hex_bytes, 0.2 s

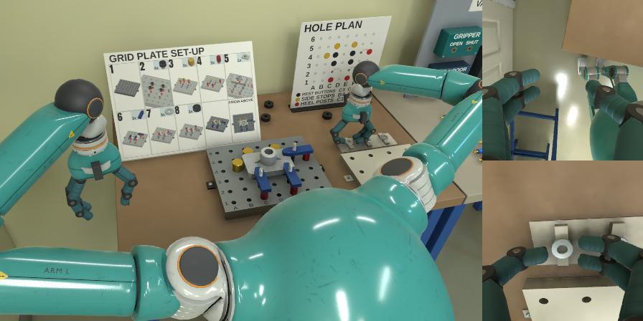R 357 778 1007, 0 100 0, 97 0 26, 31, tips 0 -24 129, 12 24 130, -12 24 130. L -245 599 560, 0 100 0, 92 0 40, 54, tips 0 36 145, 12 -34 146, -12 -35 146. Base. Camera 787, 2 65 76, 100 -3 0

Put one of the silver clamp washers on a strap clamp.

7F87FE828800800800C078007EC80E800804810800804810800800800800800800929800800800800800800800800800800800800
